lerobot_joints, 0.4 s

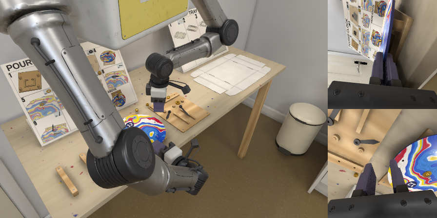R joints -26 37 -68 131 -12 -88 43, 0 -125 76, 0 0 -100, -50 87 0, 30. L joints -38 8 -67 55 -139 -90 46, -84 19 28, 97 -22 0, 0 0 -100, 4. Torso joints 542. Base. Camera -399 448 624, 43 -65 -63, -83 -56 1
{"right_j1.pos": -26.3, "right_j2.pos": 37.2, "right_j3.pos": -68.3, "right_j4.pos": 130.9, "right_j5.pos": -12.1, "right_j6.pos": -87.6, "right_j7.pos": 42.8, "right_grip.pos": 31, "left_j1.pos": -37.8, "left_j2.pos": 7.8, "left_j3.pos": -67.5, "left_j4.pos": 55.2, "left_j5.pos": -138.9, "left_j6.pos": -90.4, "left_j7.pos": 46.3, "left_grip.pos": 4, "t1.pos": 542.4, "forward.pos": 0.0, "left.pos": 0.0, "turn_left.pos": 0.0}

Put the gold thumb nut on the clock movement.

{"right_j1.pos": -24.0, "right_j2.pos": 50.9, "right_j3.pos": -70.1, "right_j4.pos": 131.9, "right_j5.pos": -7.9, "right_j6.pos": -77.7, "right_j7.pos": 32.5, "right_grip.pos": 31, "left_j1.pos": -37.7, "left_j2.pos": 7.8, "left_j3.pos": -67.5, "left_j4.pos": 55.1, "left_j5.pos": -138.9, "left_j6.pos": -90.4, "left_j7.pos": 46.4, "left_grip.pos": 0, "t1.pos": 542.4, "forward.pos": 0.0, "left.pos": 0.1, "turn_left.pos": 0.0}
